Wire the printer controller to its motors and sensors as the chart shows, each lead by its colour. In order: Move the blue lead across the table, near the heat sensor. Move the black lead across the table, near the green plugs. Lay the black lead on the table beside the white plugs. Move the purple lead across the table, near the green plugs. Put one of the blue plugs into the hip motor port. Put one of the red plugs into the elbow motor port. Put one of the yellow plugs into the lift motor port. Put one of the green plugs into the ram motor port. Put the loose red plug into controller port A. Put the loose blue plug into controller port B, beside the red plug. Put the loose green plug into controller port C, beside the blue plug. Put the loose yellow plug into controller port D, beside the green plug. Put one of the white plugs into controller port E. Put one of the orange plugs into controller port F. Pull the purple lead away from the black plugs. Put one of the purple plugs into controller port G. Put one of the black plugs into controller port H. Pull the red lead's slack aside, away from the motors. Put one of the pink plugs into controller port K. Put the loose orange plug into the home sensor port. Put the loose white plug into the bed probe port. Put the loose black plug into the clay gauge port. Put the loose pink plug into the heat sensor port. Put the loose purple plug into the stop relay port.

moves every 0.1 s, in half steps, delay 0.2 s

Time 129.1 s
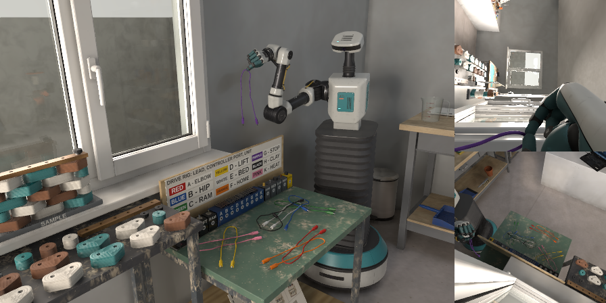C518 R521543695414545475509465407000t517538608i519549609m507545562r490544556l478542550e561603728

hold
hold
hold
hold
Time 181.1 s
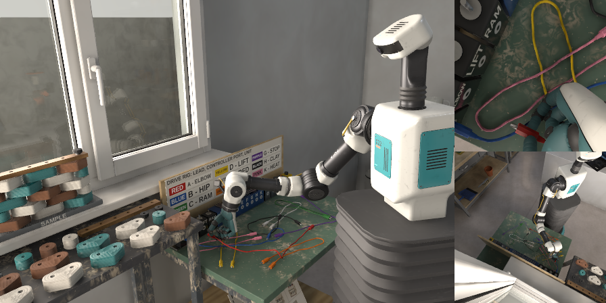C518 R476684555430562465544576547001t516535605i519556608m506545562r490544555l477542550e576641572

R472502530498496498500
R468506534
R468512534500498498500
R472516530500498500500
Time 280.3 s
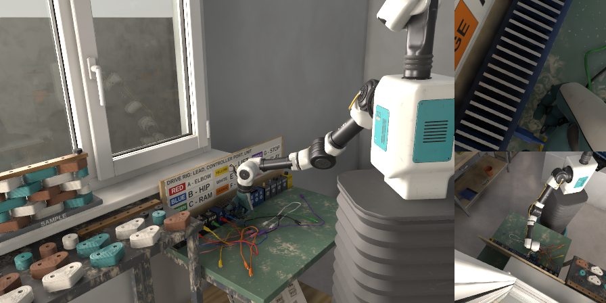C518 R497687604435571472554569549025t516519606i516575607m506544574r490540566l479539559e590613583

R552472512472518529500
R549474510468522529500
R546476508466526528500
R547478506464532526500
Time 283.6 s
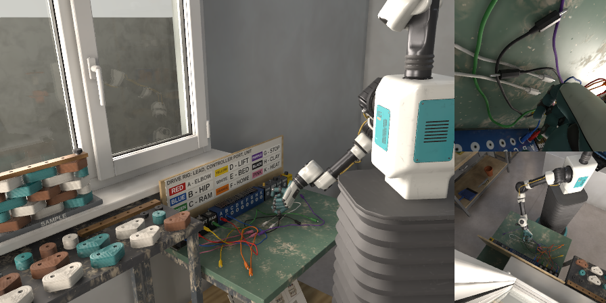C518 R539677613411527537493572431025t516519606i516574607m506544574r490540566l479539559e642595595

R505494511486520495500
R508496510481524492500
R512500511478528490500
R517506507476530488500
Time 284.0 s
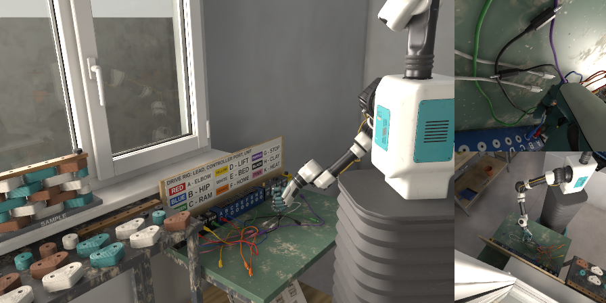C518 R539676616416532544487567427025t516519606i516574607m506544574r490540566l479539559e641593596

R523510499474530484500e496476512
R527516492473530483500
R529518483472526481500
R530518482477522481500
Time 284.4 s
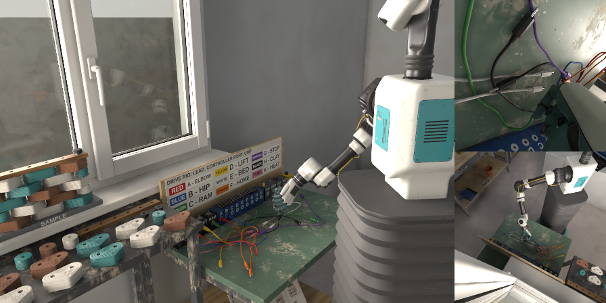C518 R543679617429547553477556420025t516519606i516574607m506544574r490540566l479539559e641589599

R525512481481516485500
R520508485486512488500
R512502489491508491500
R505498493
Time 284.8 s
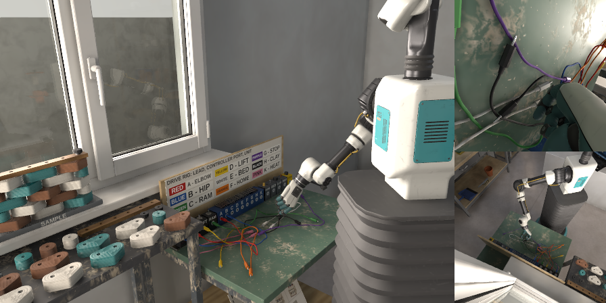C518 R549684614443562554471546416025t516519606i516574607m506544574r490540566l479539559e640587600

hold
hold
R501496498500500497500
R504498498496504492500
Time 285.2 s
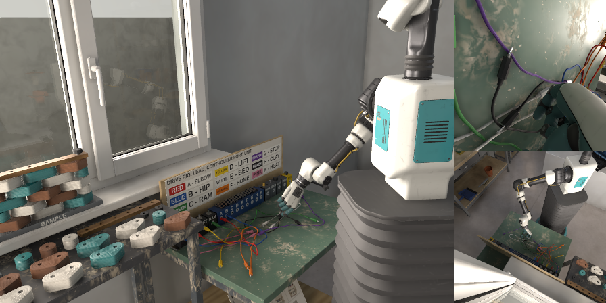C518 R551684614446565553470544416025t516519606i516574607m506544574r490540566l479539559e640586601

R508500499490508486500
R513502499488512479500
R520504499483516471500
R526506498478518465500
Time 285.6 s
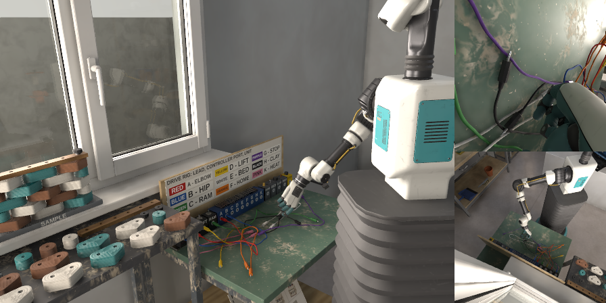C518 R552685614454572552469542415025t516519606i516574607m506544574r490540566l479539559e637583603

R528504498475522463500
R529500496474524464500
R535496495471526465500
R538494495470526467500
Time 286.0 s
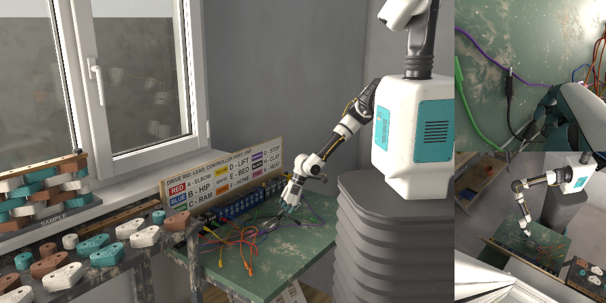C518 R559688614480588544466536413025t516519606i516574607m506544574r490540566l479539559e628577608

R538492495466530469500
R538490495463534472500
R541488494462538478500
R543490494460542480500
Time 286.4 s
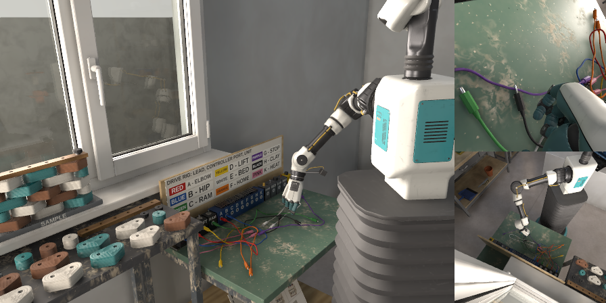C518 R568688612506597524455524414025t516519606i516574607m506544574r490540566l479539559e622573609

R543492494460544484500
R541496490461544490500
R537502489468538497500
R531512487474532499500
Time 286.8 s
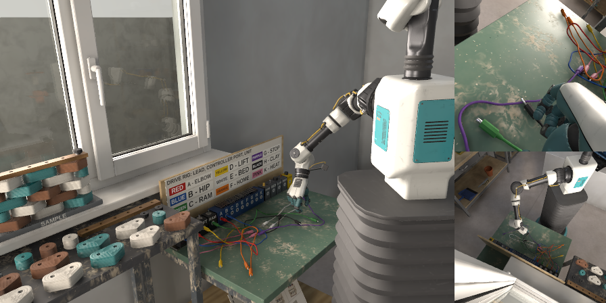C518 R576687611519598494434508425025t516519606i516574607m506544574r490540566l479539559e622574609

R521516488486520500500
R512516489494510498500
R505508493
hold
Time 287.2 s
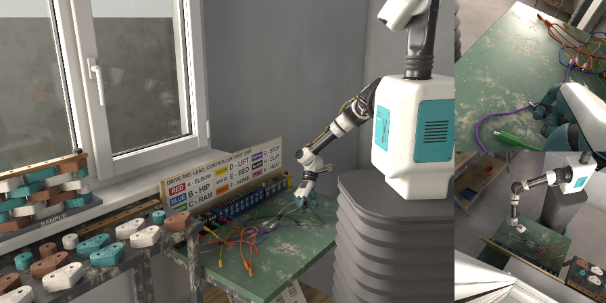C518 R581690608517596479423500436025t516519606i516574607m506544574r490540566l479539559e626580607

hold
hold
R505506493500494500500t501505500i501495500
R509516491500490500500
R511526488500488500500
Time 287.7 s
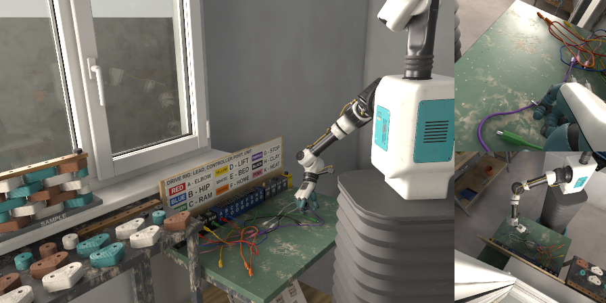C518 R581691608518596479424500435024t516520606i517573607m506544574r490540566l479539559e627582606

R508526489500490500500i500496501
R504524491i500496501
R502518494500496500500t500502500i500495500
R501510498t500503500i500495500
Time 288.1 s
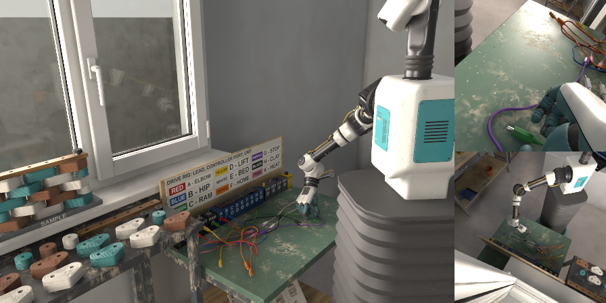C518 R583697606519596480428500430017t517524607i517567608m506544574r490540566l479539559e629590602

R500504497t501504500i501495500
R500498497t501504500i501495500
Rt500504500i501495500
Rt500504500i501495500
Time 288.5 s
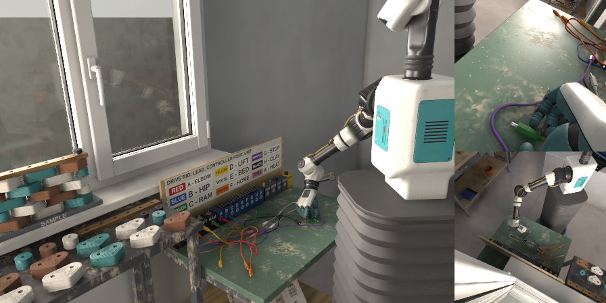C518 R583699606519596480429500430010t518527607i518562608m506544574r490540566l479539559e629593600

R498496499t500504500i500495500
Rt500504500i500495500
Ri500499500
Rt501509496i502491495m500500498r500500499l500500499
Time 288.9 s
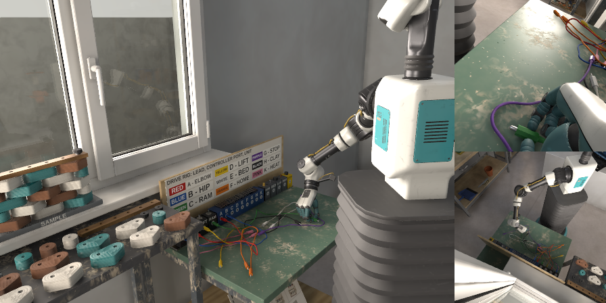C518 R584699606519596480429500430004t518532607i518556609m506544574r490540566l479539559e629593601

Rt502518490i504483488m500500497r500500497l500500497
Rt503524484i505477482m500500497
Rt503522485m500500497r500500497l501501497
Rt503523485m500500497r500500497l501501498
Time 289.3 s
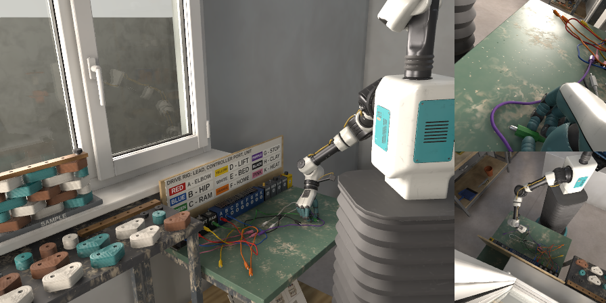C518 R584699606519596480429500430000t518534606i519555608m507544572r490540564l479539557e629593601

R498490499m500500497l501501498
R497480500501502498500m500500497r500500497l500500498
R488470499500506493500
R479462495499512484500i505477483m500500497r500501497l500500498
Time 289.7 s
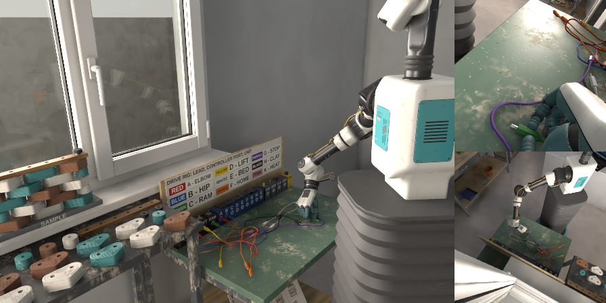C518 R583698606519596480429500430000t518535606i519555608m507544568r490540561l479540554e629591601

R467462492497516476500
R460468491497522469500m500500497r500501498l500501498
R455476491498526467500
R455482491501530467500m500501498r500501498
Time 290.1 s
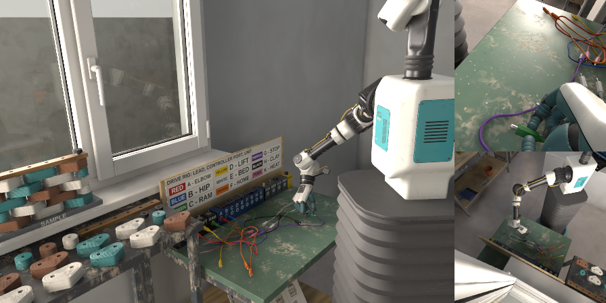C518 R578691605531592476422510438000t518535606i519555608m507544565r490541558l478540552e626587604

R454484490504532466500
R454486490507534466500
R452486488510536468500
R455488488511540471500
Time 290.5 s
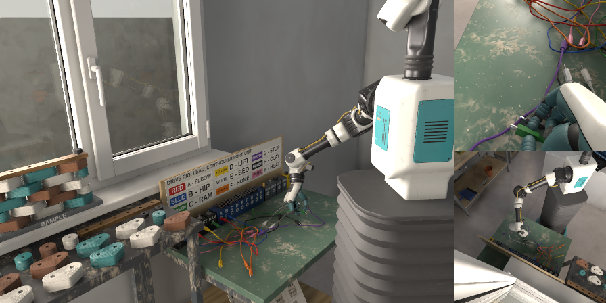C518 R570688603546583469416530456000t518535606i519555608m507545563r490542556l478541551e623592602

R454490485512542472500
R456492486513544475500
R456492486514546476500
R458492487514550476500
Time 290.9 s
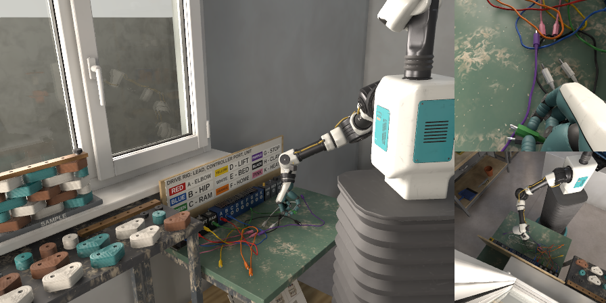C518 R561686601552576462415549483000t518535606i519555608m507545563r490542556l478541551e621597600

R456494486513552478500
R456496489515556479500
R456496489515558481500
R459496489515560481500
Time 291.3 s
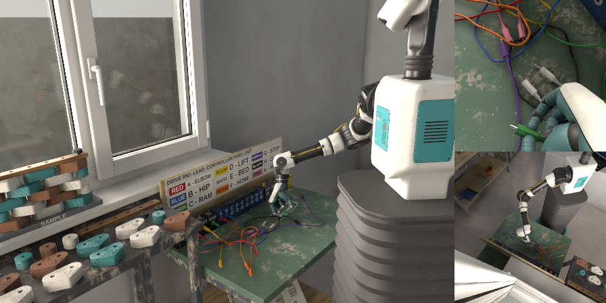C518 R552686598548573451423562517000t518535606i519555608m507545563r490542556l478541551e619603596

R461498490514560483500
R461498490515562486500
R460498491515564489500
R461496490516566491500
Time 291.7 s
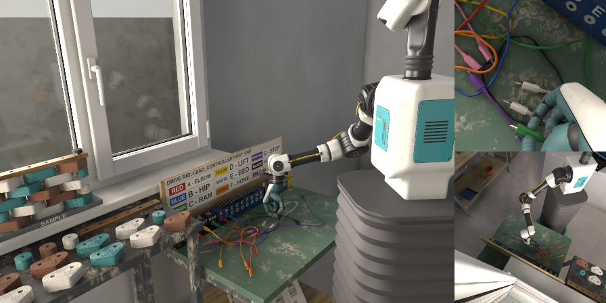C518 R544686596534573441445566551000t518535606i519555608m507545563r490542556l478541551e617609591

R461496490515566493500
R464496489513566495500
R465496490513566499500
R468494490513564502500
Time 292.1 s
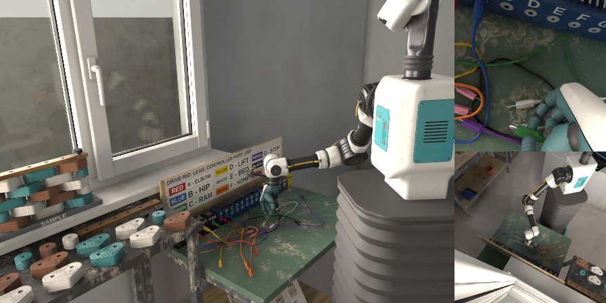C518 R535686595510578438478562575000t518535606i519555608m507545563r490542556l478541551e614615585

R468494490512564504500
R468492490512566504500
R468492490511566505500
R471490489510566510500
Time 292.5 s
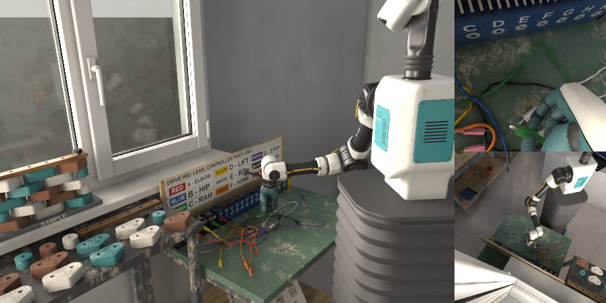C518 R528685594482583447513555582000t518535606i519555608m507545563r490542556l478541551e612621578

R471490489511564512500
R471490492510562514500
R473492496506554512500
R474494502505546511500
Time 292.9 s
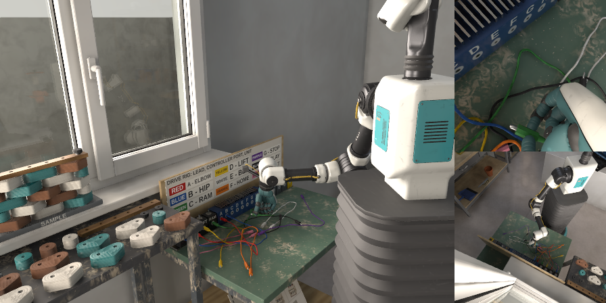C518 R521684593457584467544552573000t518535606i519555608m507545563r490542556l478541551e610626570

R475498504504532508500
R478500507504518505500
R485500507502508501500
R494498505502504501500
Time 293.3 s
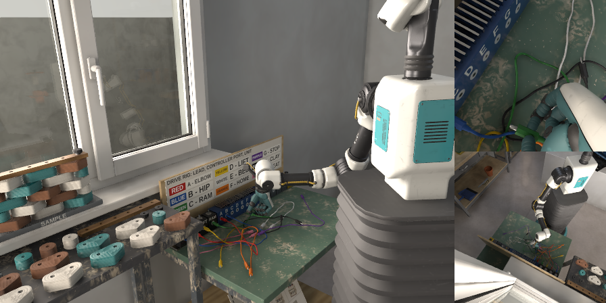C518 R515683594445582481557553563000t518535606i519555608m507545563r490542556l478541551e605628565

hold
hold
hold
hold
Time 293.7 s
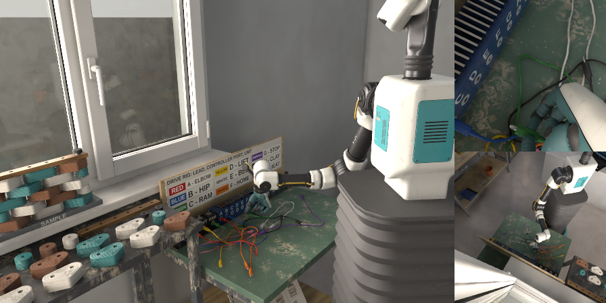C518 R515684595445581482558553562000t518535606i519555608m507545563r490542556l478541551e604628565

hold
R501498498
Ri505477481r499501499l500501500
R501498498
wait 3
R491498506498502499500
R481500516498502496500
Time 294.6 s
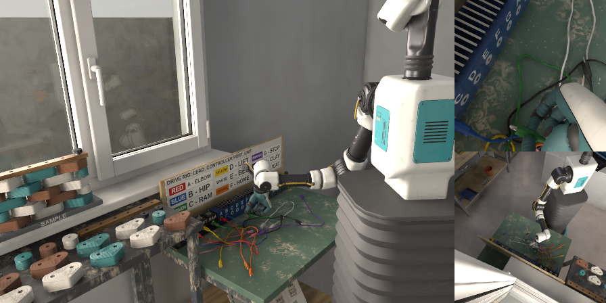C518 R515684595445581482558553562000t518535606i519555608m507545563r489543556l478542551e604628565

R469502527496504495500
R465508532496504495500
R463514533496504495500
R468520529496504495500
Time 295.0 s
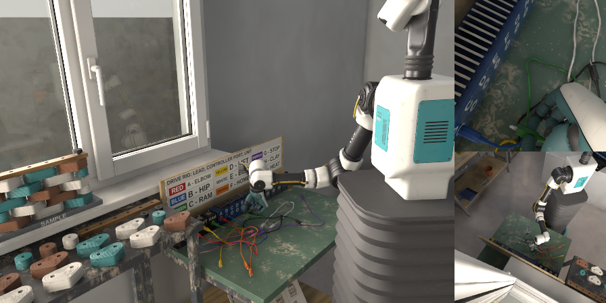C518 R510685600447582481561553559000t518535606i519555608m507545563r489543556l478542551e596627566

R474520523
R480516518
R486508512
R489502509
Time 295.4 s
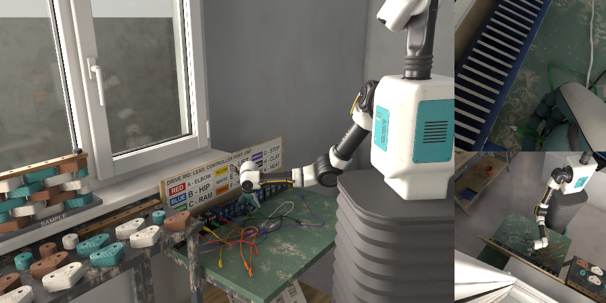C518 R504690605448583480563553557000t518535606i519555608m507545563r489543556l478542551e586624565

R490498510
R489496509
R493496507
hold
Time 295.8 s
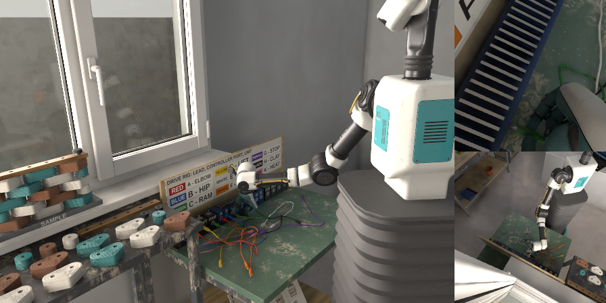C518 R501690608448583481563552557000t518535606i519555608m507545563r489543556l478542551e582622565

hold
hold
R493494503497506498500
R488494506495514494500
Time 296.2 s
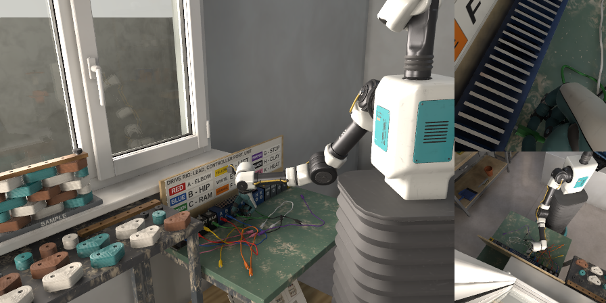C518 R501691608448583481563552557000t517535606i519555608m507545563r489543556l478542551e581622565

R484492509495516494500
R484492509495514494500t503522486
R482492512496512495500
R481490513498510496500
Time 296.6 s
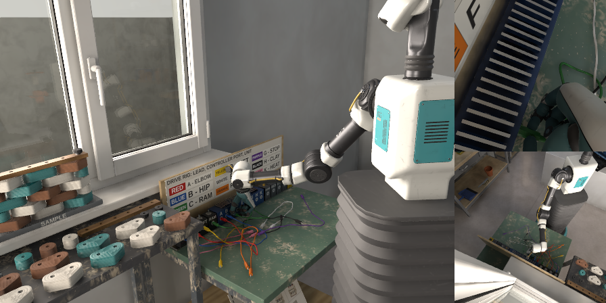C518 R500691609450585482570552549000t515535606i519555608m507545563r489543556l478542551e574619564

R482488512498506499500
Rt507521487
R494492501504494505500
R500494497507486507500
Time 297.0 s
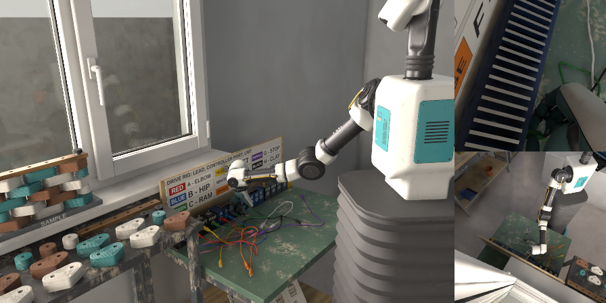C518 R499690610451586482574551544000t513536605i519555608m507545563r489543556l478542551e570616564

R503496495509482509500
R505496493507484507500
R503496495504490505500
hold
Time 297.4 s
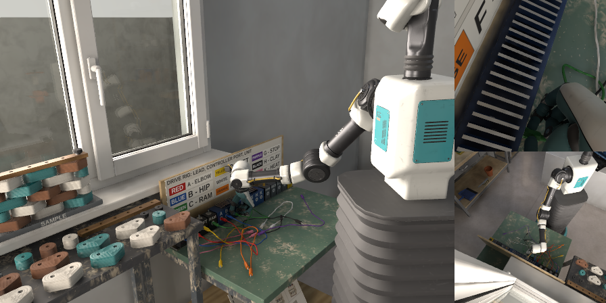C518 R500690610449584482567552553000t516535606i519555608m507545563r489543556l478542551e577620564

hold
Rt504517491i504481487
R502496494t501506497i501493496
Rt500499500i500501500
Rt499497500i500503500
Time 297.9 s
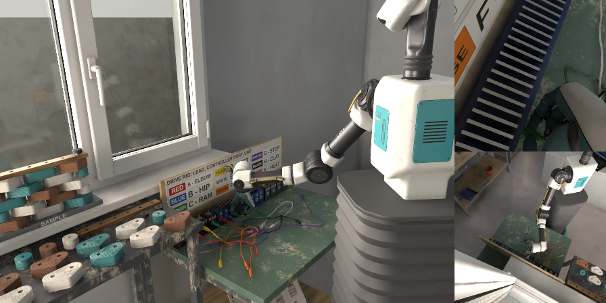C518 R500690610449584481565552555000t516535606i519555608m507545563r489543556l478542551e578621565

R503496495500498500500t499495500i500504500
Rt499484500i498518499m500499505r500498504l501498503
Ri497521498m500499506r500499504l500499503
Rt501491501i498514499m500500506r501498507l500499504
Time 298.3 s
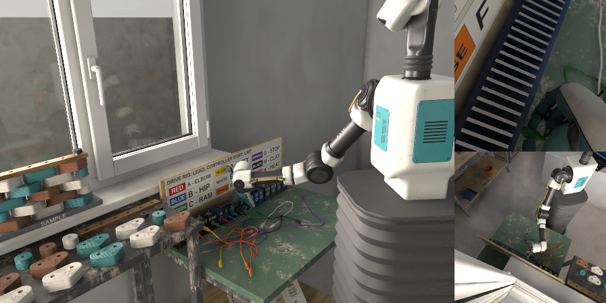C518 R500690609449584481565553555007t516530606i519560609m507545563r489543556l478542551e578621565

Rt501498500i500503500m500500506
Ri500498500m500500505r500500504l501498504
Rt500501499i500498500r500500502
Rr500500502l501499503
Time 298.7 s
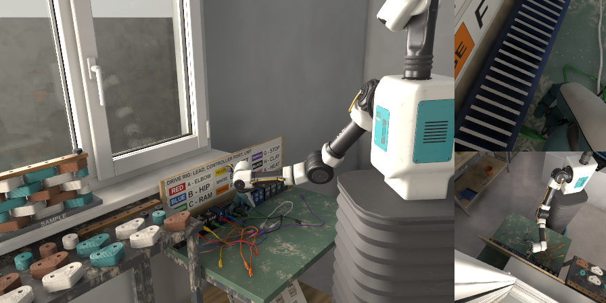C518 R500690609449584481565552555027t516518607i517577608m507544571r490540563l478540556e578621565

Ri500499500m500500501r500500502
R506490499
R510484500502500501500l500500501
R516474494510498502500
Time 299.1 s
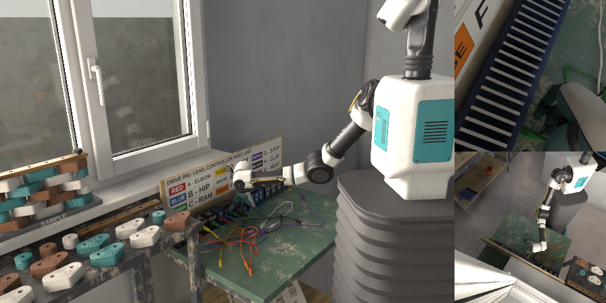C518 R500690609449584481565552555025t516519606i516575608m507544574r490540566l479539559e578621565

R519466487518494505500
R517464473532488510500
R509466462543484518500
R500474454549480524500
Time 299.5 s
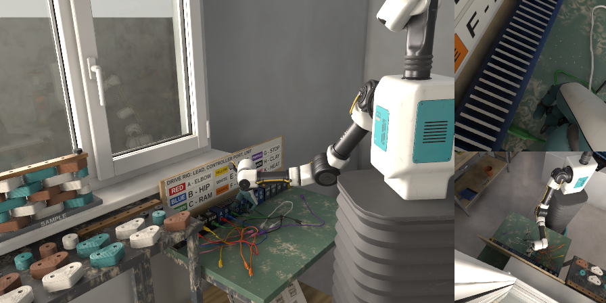C518 R503684607446584489561547564025t516519606i516575608m507544574r490541566l479539560e588625564

R494478457549476527500
R489488460548470529500
R486494461545466526500
R487500459540462523500
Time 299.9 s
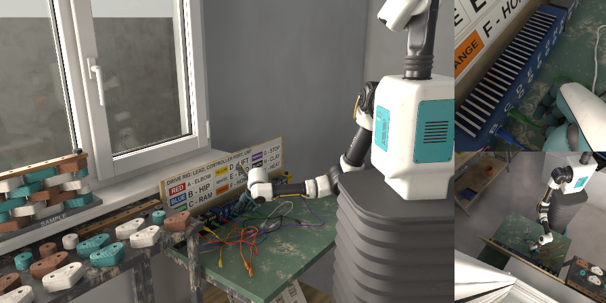C518 R502680600433574506542531585025t516519606i516575608m507544574r490541566l479539560e600632554

R485500458536460518500
R487502462528462512500
R488502468521468508500
R493500478514478505500
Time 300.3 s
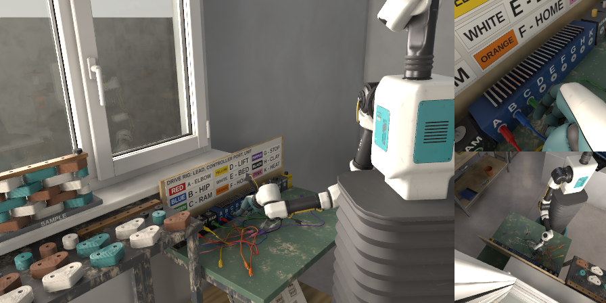C518 R499680592424564504515512598025t516519606i516575608m507544574r490541566l479539560e608635548

R496500485509486504500
hold
R500498497502496501500
hold
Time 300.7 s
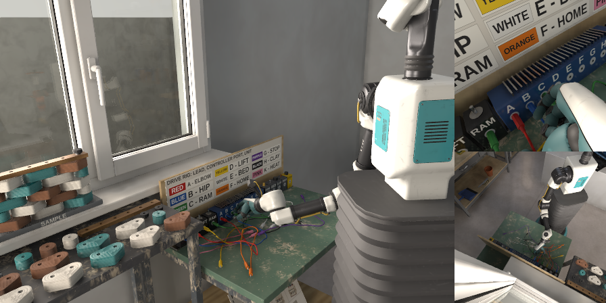C518 R497681589422562500504505600025t516519606i516575608m507544574r490541566l479539560e610635548

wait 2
R498496499
R494490498503496502500
R485480494509490504500
R475470490517480507500
